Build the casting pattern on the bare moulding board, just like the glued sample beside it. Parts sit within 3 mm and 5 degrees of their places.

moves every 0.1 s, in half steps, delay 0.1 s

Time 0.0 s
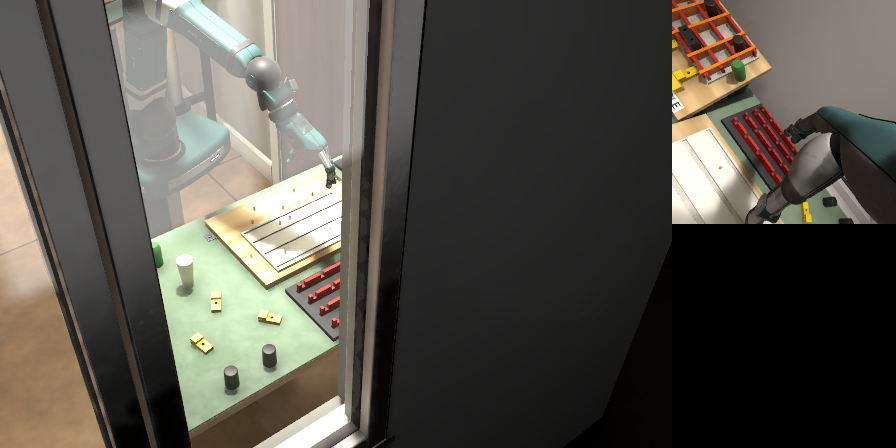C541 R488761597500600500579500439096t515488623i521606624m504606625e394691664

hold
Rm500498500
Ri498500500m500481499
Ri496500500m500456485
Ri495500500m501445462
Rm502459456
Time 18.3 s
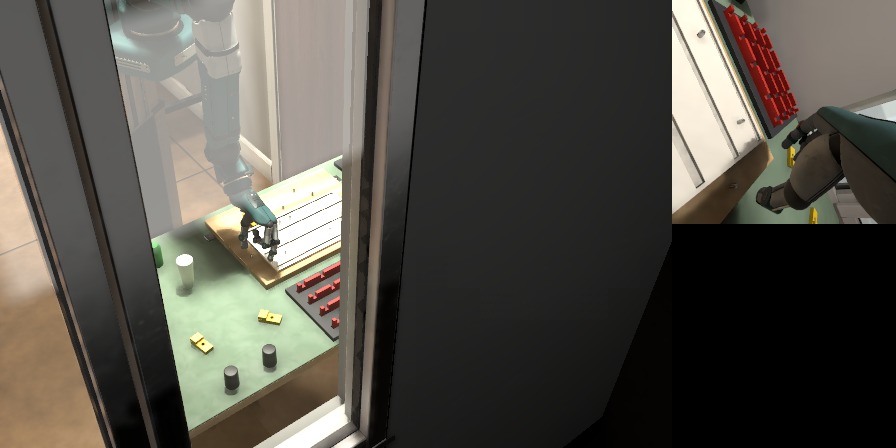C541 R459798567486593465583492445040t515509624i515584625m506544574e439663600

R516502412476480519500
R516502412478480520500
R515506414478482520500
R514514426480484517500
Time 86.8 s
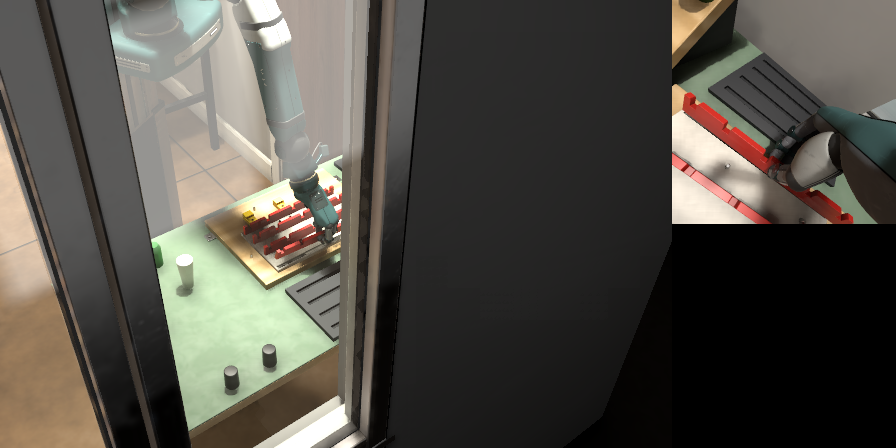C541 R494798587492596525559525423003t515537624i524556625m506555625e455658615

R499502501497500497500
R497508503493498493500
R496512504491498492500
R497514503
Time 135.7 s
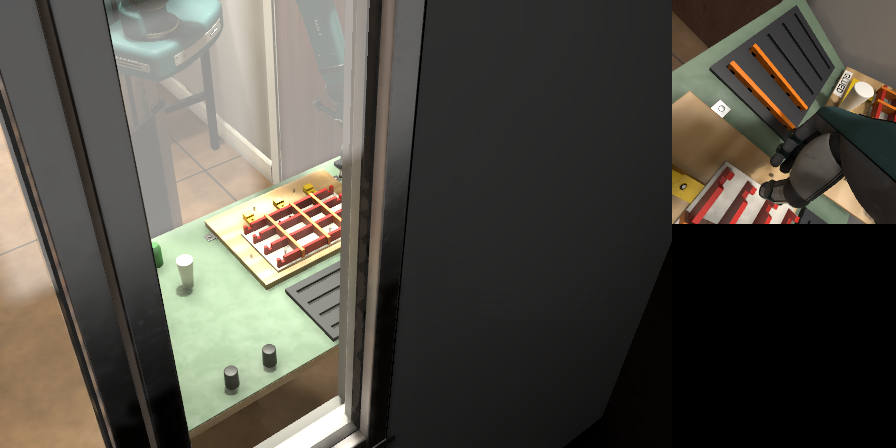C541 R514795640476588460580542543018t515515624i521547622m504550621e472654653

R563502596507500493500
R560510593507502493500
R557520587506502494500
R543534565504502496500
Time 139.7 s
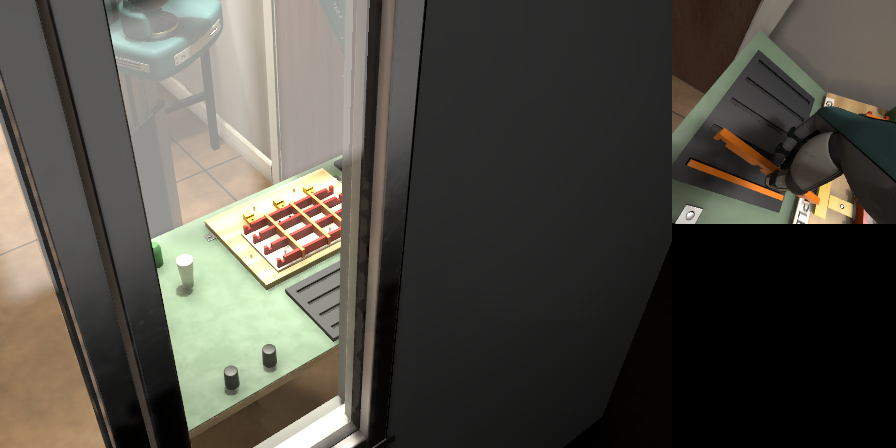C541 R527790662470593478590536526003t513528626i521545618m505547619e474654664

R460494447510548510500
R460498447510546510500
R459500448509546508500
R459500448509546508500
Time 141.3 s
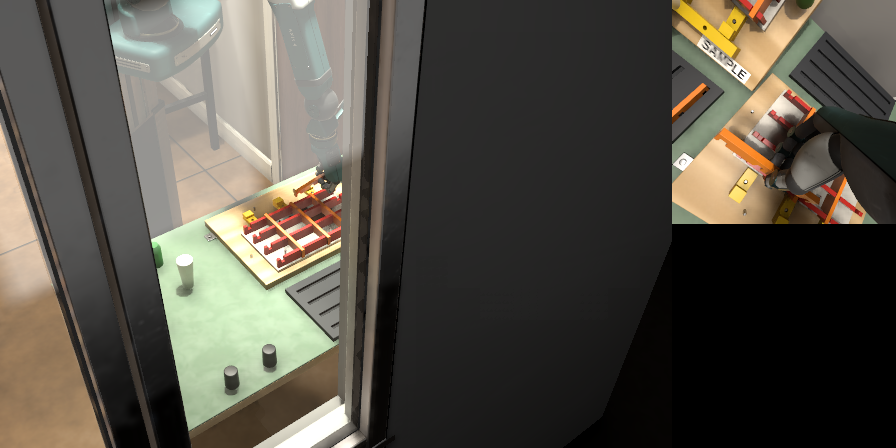C541 R494789624473583549544556430003t513528626i521545618m505547619e462648633

R457500455504546507500
R456500456504546507500
R457500458504546507500
R459502456504546507500
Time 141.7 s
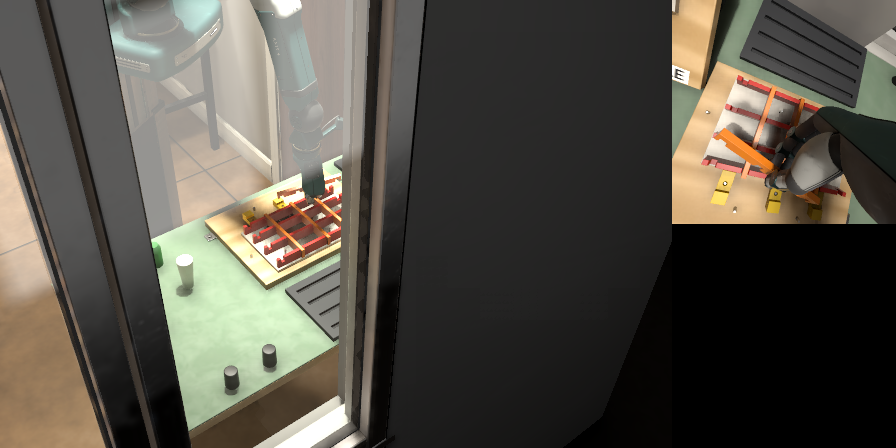C541 R486789615487579560515561422003t513528626i521545618m505547619e457648625

R459502456504548507500
R457500458504548507500
R459500459504546507500
R459500459504546507500
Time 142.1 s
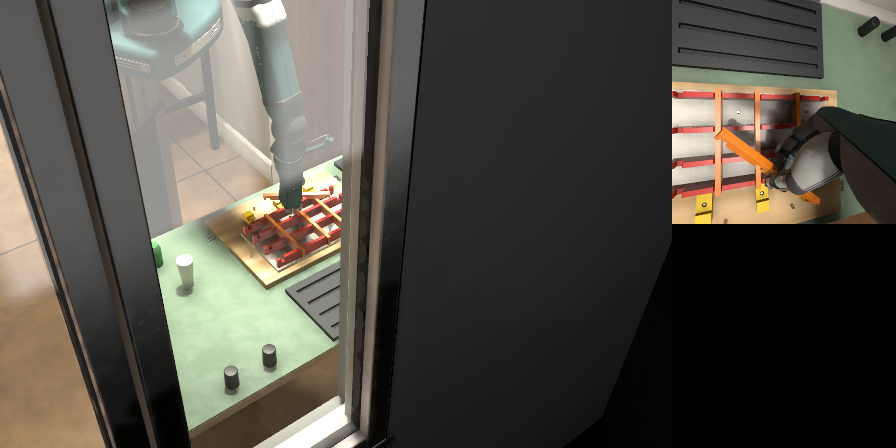C541 R476789604507577563480563425003t513528626i521545618m505547619e450648616

R459500459503546508500
R459502459504546510500
R459504459504546510500
R460506461503546508500
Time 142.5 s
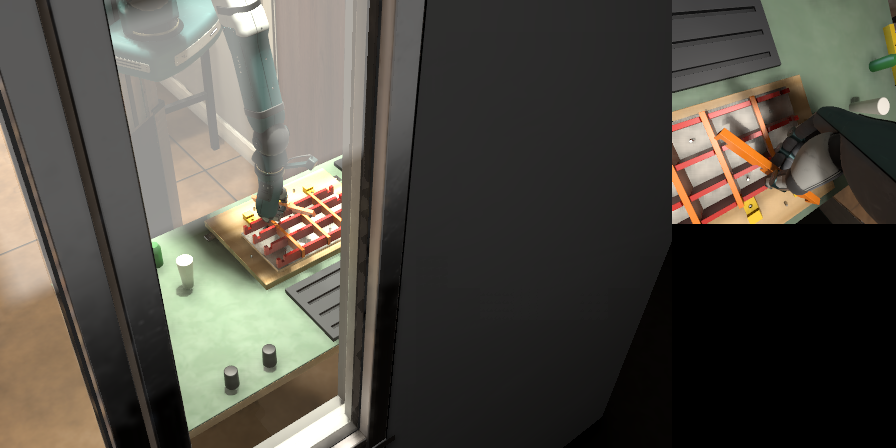C541 R468790595524576560453563439003t513528626i521545618m505547619e443650609

R459512462504546510500
R462518462504544510500
R473532470501532507500
R486544486501520504500
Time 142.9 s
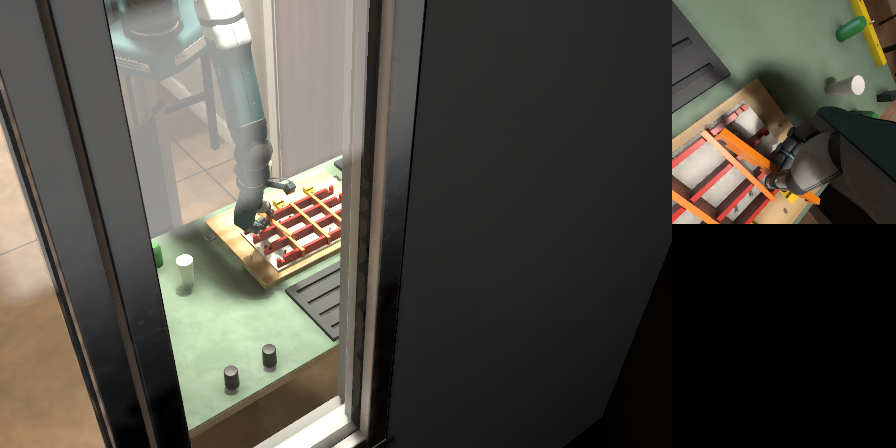C541 R460793586537577552432561459003t513528626i521545618m505547619e438654603

R496532496
hold
hold
hold
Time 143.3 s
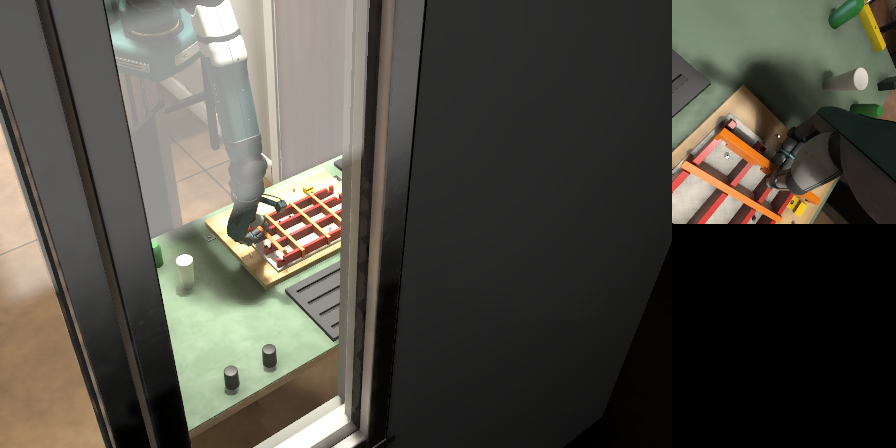C541 R458798585539577550429560464003t513528626i521545618m505547619e438658601

hold
hold
R501504499494504497500
R503508497490508496500
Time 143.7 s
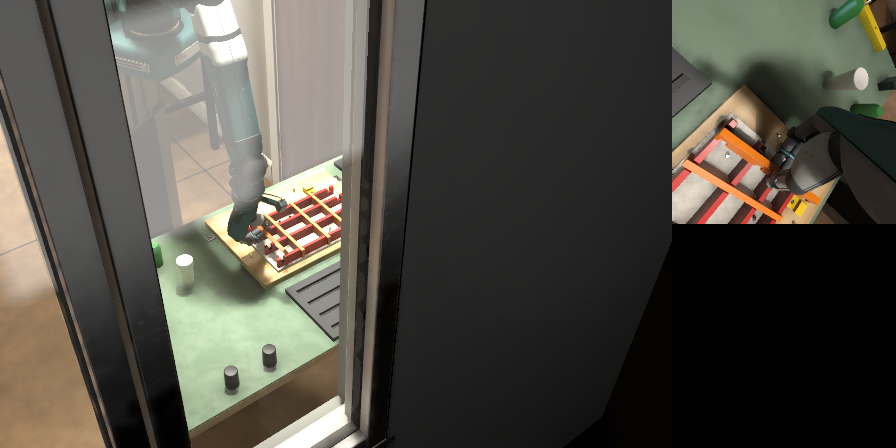C541 R459798585540577549429560464003t513528626i521545618m505547619e438658601

R503514500
R501516501
R500516500
R499514499
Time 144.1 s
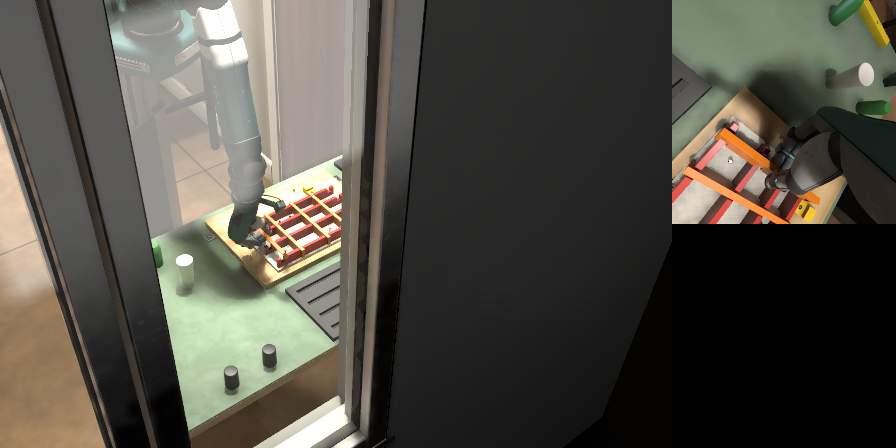C541 R459801585542578545429560464003t513528626i521545618m505547619e439659601

R500512500
R500510500
R499506499
R497504497500502500500
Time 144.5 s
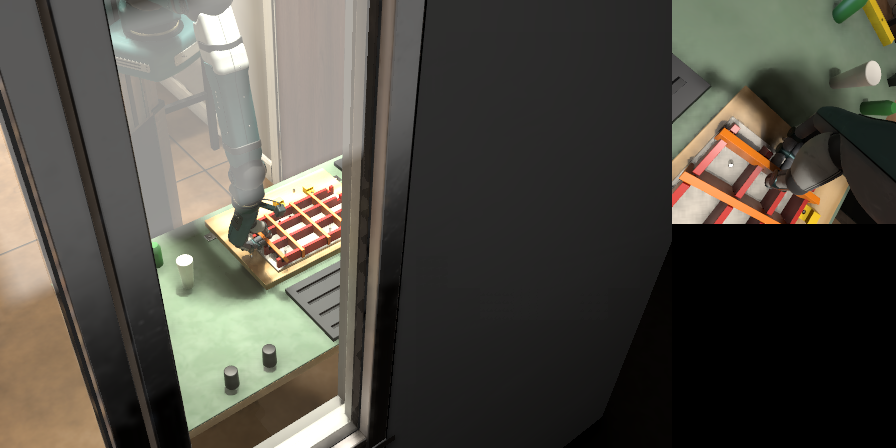C541 R459803584542578546429560464003t513528626i521545618m505547619e439662600

R496502496
R496502499
R497504500
R500506500
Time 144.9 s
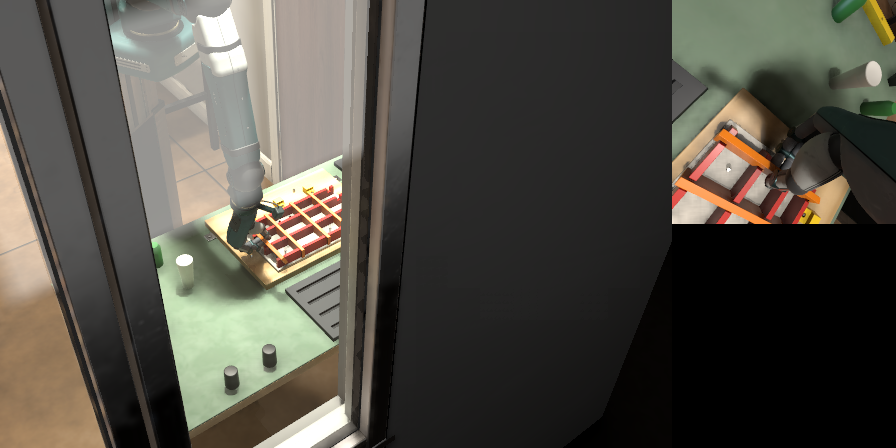C541 R458804584543578545428560464003t513528626i521545618m505547619e438662600

R500506500
R500506500t502507499
R500506500t503507499
hold
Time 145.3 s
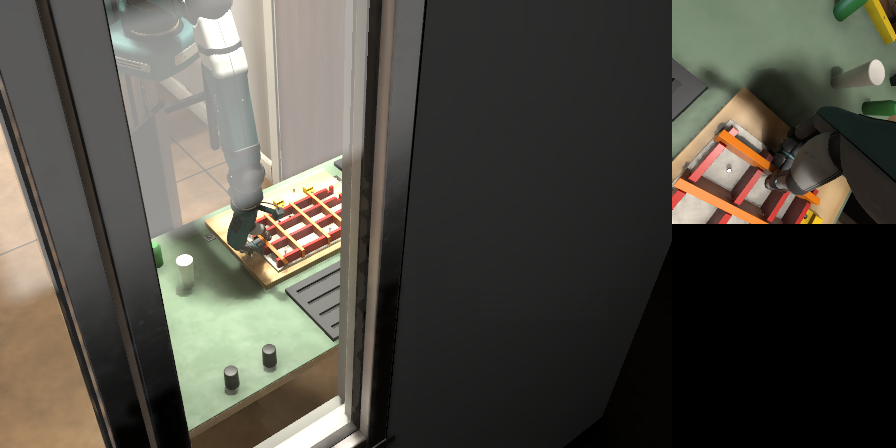C541 R458805584543578545428560464004t513527626i521544618m505546618e439663600

R500504500t503508499
hold
Rm500499499
hold
Rt501498499i500501501m500503502
Rt504496500m500504503
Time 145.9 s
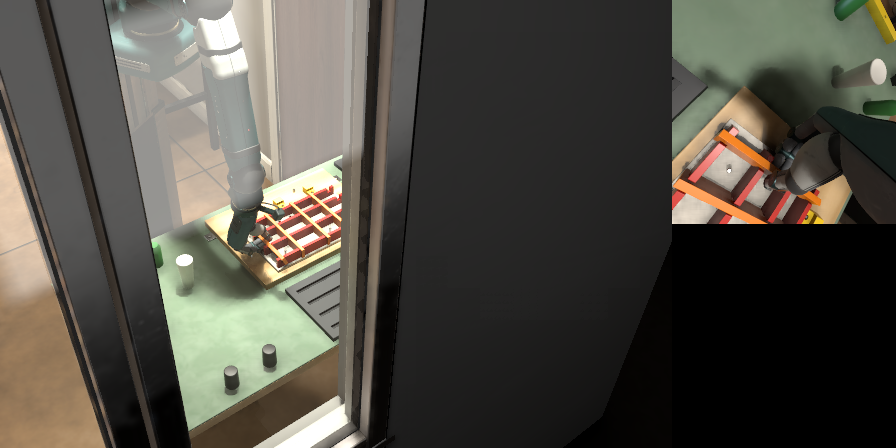C541 R459805584543578545428560464004t513526626i521544618m505546618e439664600

Rt506496500i500502501
Rt506493500i500501501
Rt501494500m500500501
Rt497495500
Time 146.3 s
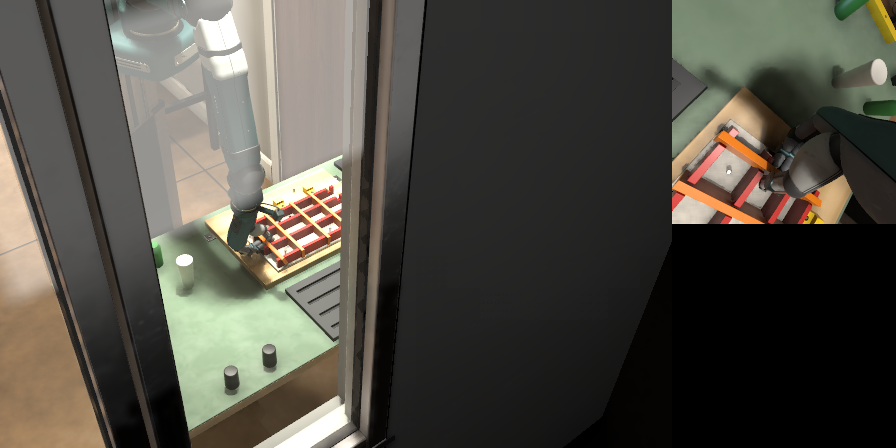C541 R458806584543578545428560464013t519519626i521546619m505550620e439664600

Rt496495500i500501501m500500501
hold
Rt498497499
Rt499498499
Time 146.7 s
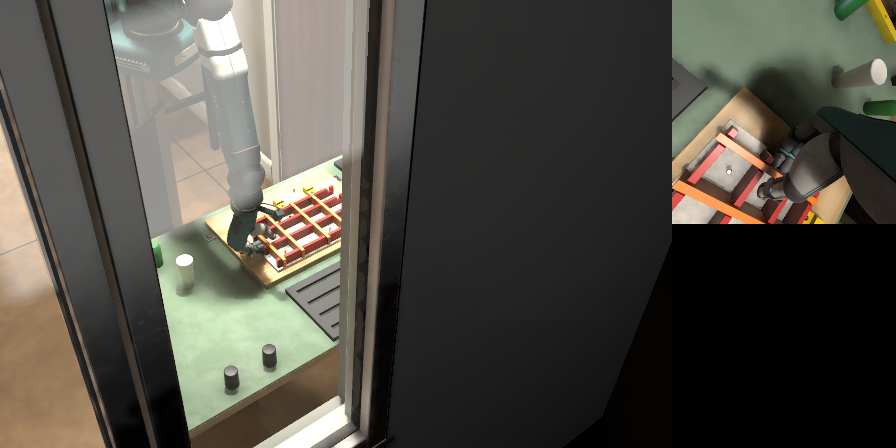C541 R458806584543578545428560464019t516514626i521547620m505550622e439664600

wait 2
Rt500501500
Rt500501500
R499498499
R497492497
R499476499
